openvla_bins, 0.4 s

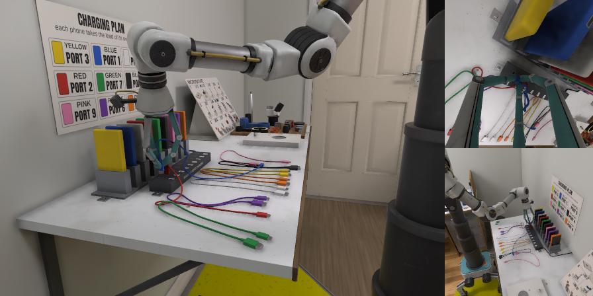R -156 37 737, -2 86 51, 28 -48 83, 0, tips 0 -11 197, 3 3 200, -3 3 199. Base. Camera 286, -2 -97 -25

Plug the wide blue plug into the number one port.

127 132 128 129 127 123 105 128 128 128 128 128 128 128 128 128 128 128 128
